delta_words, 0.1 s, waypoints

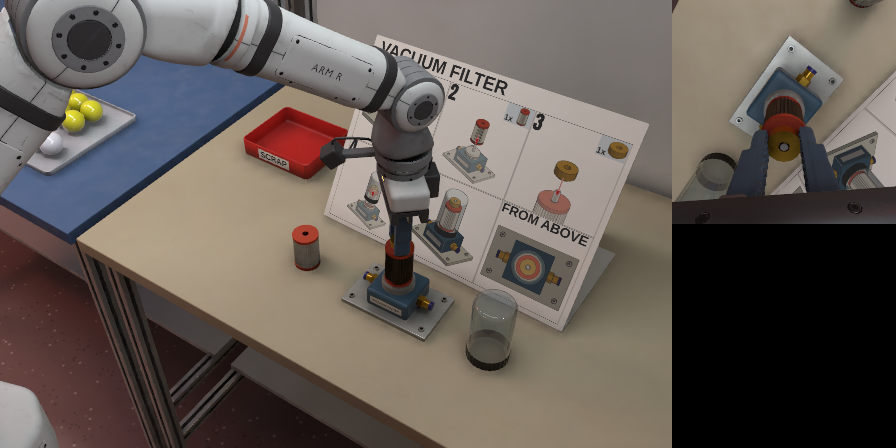R 64 671 715, 0 100 0, -12 0 99, 24. Base. Camera 799, -2 67 74, 100 3 0

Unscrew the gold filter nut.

R right 2 up 1 away 1 ccw 32 close 24 B500500500
